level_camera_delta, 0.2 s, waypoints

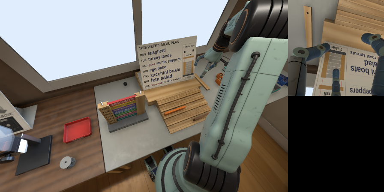R 388 485 548, -6 100 3, -100 -6 -6, 84, tips 0 -23 147, 55 32 147, -55 32 146. Base. Camera 692, 0 82 57, 100 0 0

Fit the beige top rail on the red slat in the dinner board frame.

R550515509500485496499t500500500i500500500m500500500
